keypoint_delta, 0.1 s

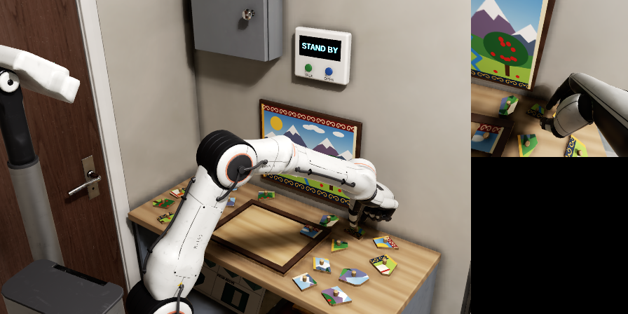R 333 871 1295, -15 95 26, 79 -4 61, 9, tips 22 45 177, 22 89 178, 8 62 106, -14 57 94, -31 56 84. Base. Camera 952, -2 45 90, 100 5 0

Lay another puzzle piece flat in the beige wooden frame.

R508500496509503501522502497t500500500i500501500m500500500r500500500l500500500
